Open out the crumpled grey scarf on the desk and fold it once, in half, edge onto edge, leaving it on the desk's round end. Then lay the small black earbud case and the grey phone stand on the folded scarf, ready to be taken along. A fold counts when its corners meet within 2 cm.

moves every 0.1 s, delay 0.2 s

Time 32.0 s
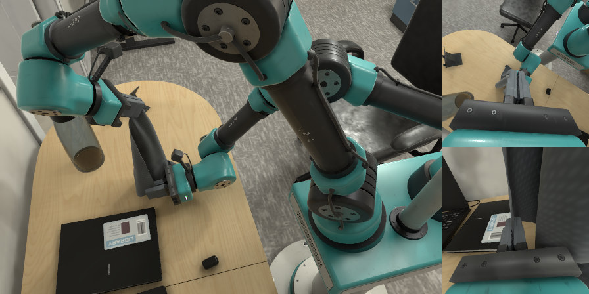C551 R451696368404509474474500596002 L457631382559567545561500421002

R503488509501500496500 L495499506497493498500
R505483513501501494500 L493499509496490498500
R507479516502501492500 L492498512495486498500
R507476518503500491500 L490498513494484497500
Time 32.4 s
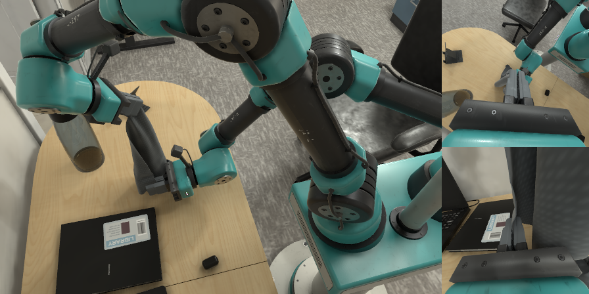C551 R452693370404512474474500597002 L455630384557567547566497425002

R508474519503500491500 L489498513493484497500
R508475519503500491500 L489498513493484497500
R508475520503501491500 L489497513494483497500
R508475520503501491500 L489497514494483497500
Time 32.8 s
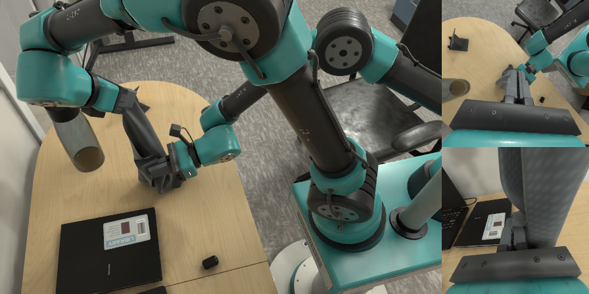C551 R455682378406525475474500597002 L451629389549570552580488442002

R508475519502500491500 L489498513493483497500
R507475518502500491500 L490499512493484497500
R507476518503501491500 L490498512494485497500
R507477517503501492500 L490498512494485497500
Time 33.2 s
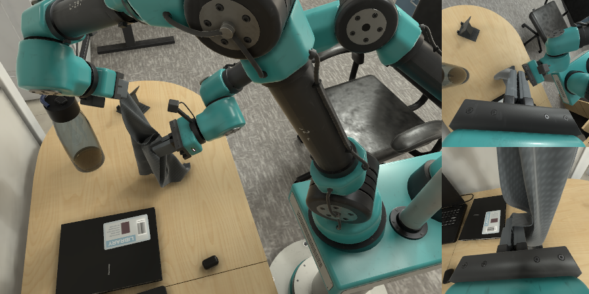C551 R459672386410538477475499597002 L446628395538573556591479466002

R507478516503501492500 L491498511494485497500
R507478516503501492500 L491498511495486498500
R507479515502501492500 L490498510495486498500
R507478517502501492500 L490499511494486497500
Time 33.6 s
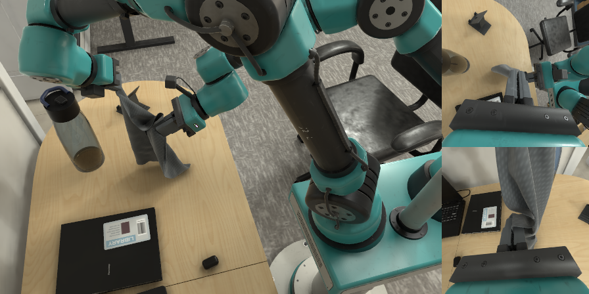C551 R463661394415549479475499597002 L442628401529577557595472489002

R507477517503501492500 L490499511494485497500
R508477518503501491500 L490498512494484497500
R509476518503501491500 L490498512493484497500
R508478519503501491500 L490498512493484497500
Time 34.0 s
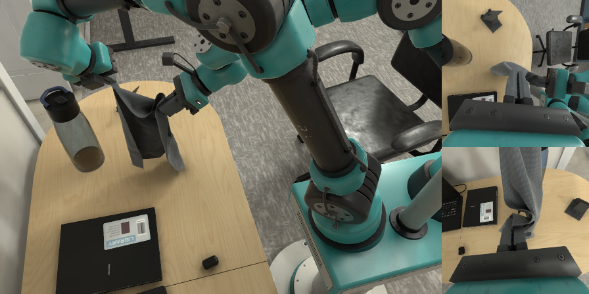C551 R466651402421559482476498597002 L438627405520581555594468513002

R508480519503501491500 L490498512493483497500
R507485519503500491500 L490499512493483497500
R506488519503500491500 L491499512494484498500
R506492519503501491500 L491500512494484497500
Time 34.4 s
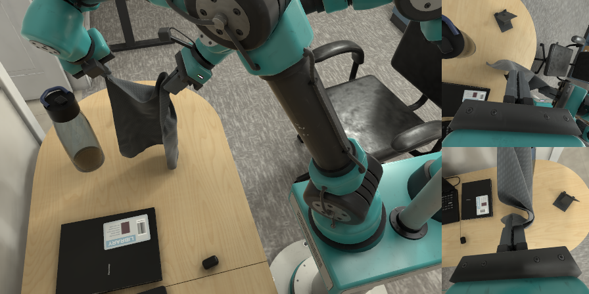C551 R469641410430570485477498597002 L433626411511586550586466539002

R506494520503501491500 L491500512493483497500
R505495520503501491500 L491500513493483497500
R505494519502501491500 L492498512493483497500
R505495519502500491500 L491499511493483497500
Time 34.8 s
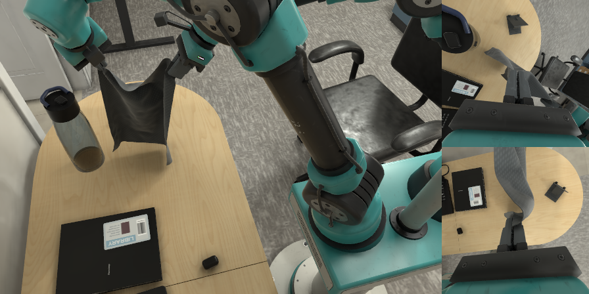C551 R472637419440579489477497597002 L429626416503590543572468562002

R505495519503500492500 L492500512494484497500
R505495520503501492500 L492500512494484497500
R506494519503501491500 L492499512493483497500
R506494519503501491500 L491500512493483497500
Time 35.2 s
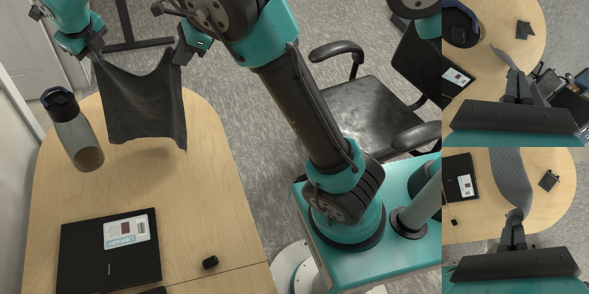C551 R474634427451587492477496597002 L426625421498594533552472581002

R505494519503500491500 L492500512493484497500
R505494520502500491500 L492499512493484497500
R505494520502501492500 L492499512494483497500
R505495519503501492500 L492499512494483497500
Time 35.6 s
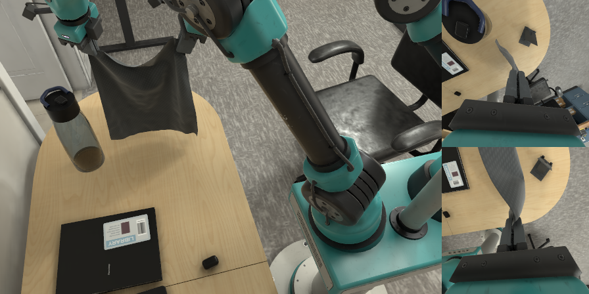C551 R477632436463593496477495597002 L422625427496597522529480594002

R505494519503501491500 L493500511493484497500
R506494519503501491500 L493499511493484497500
R505494519503500492500 L493499512494484497500
R504494517502500493500 L494500511494486497500
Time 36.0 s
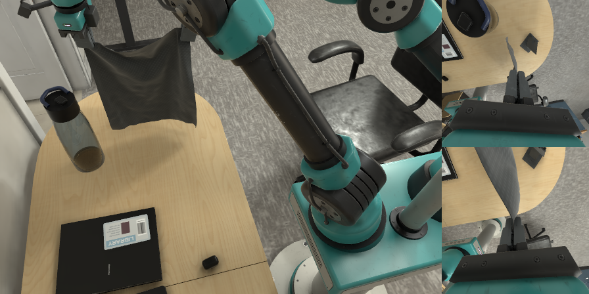C551 R479629444475597500478495597002 L419625432496599511504489599002

R504496515502501493500 L494500509495488498500
R503497510501501495500 L496499506496492499500
R502499505501500497500 L498499503498495499500
L499500502499497499500
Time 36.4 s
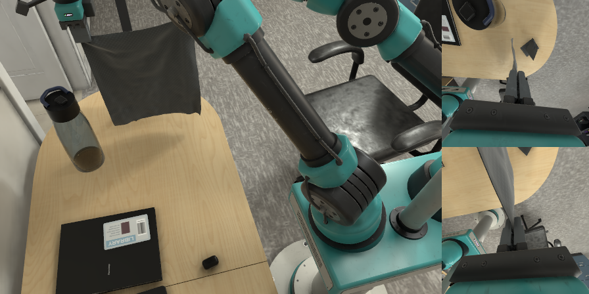C551 R481626452486599503478494597002 L416624437499600502482498598002

R500500500
L500501500
hold
L500500500
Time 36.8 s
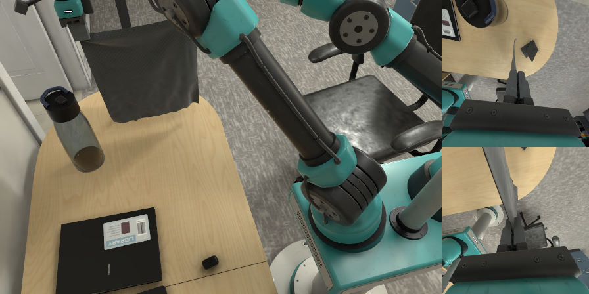C551 R482626453489599504477494597002 L415624438500600500477500597002

hold
hold
hold
hold
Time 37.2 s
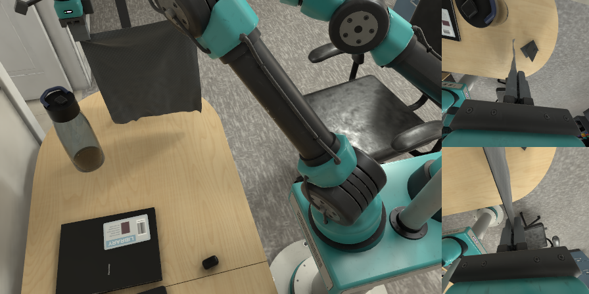C551 R482626453489599504477494597002 L415624438500600500477500597002

hold
hold
hold
hold
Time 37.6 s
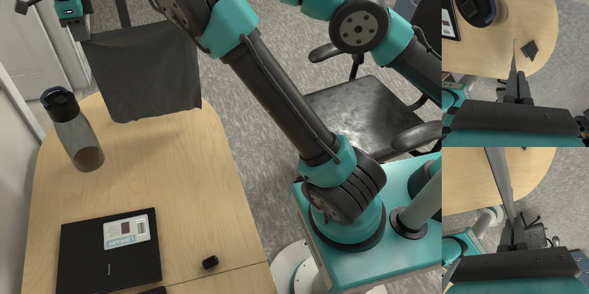C551 R482626453489599504477494597002 L415624438500600500477500597002

hold
hold
hold
hold
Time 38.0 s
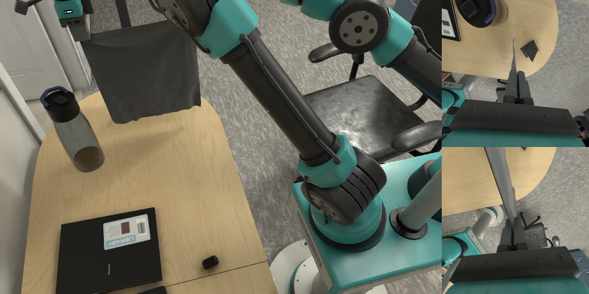C551 R482626453489599504477494597002 L415624438500600500477500597002

hold
hold
hold
hold
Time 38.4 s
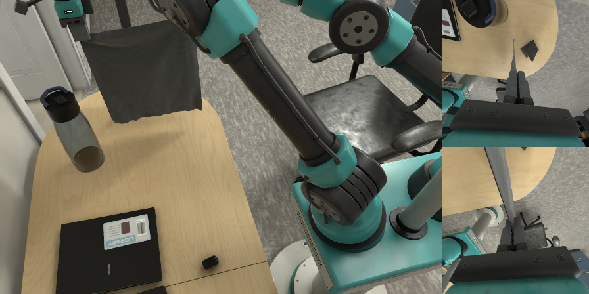C551 R482626453489599504477494597002 L415624438500600500477500597002

hold
hold
hold
hold
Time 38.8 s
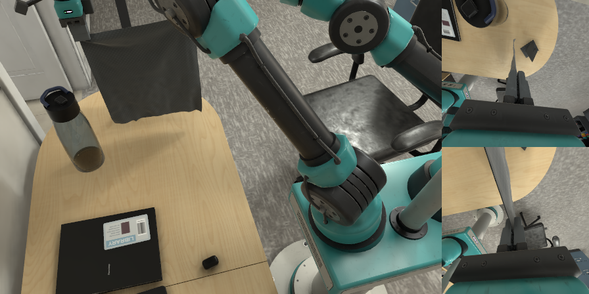C551 R482626453489599504477494597002 L415624438500600500477500597002

hold
hold
hold
hold
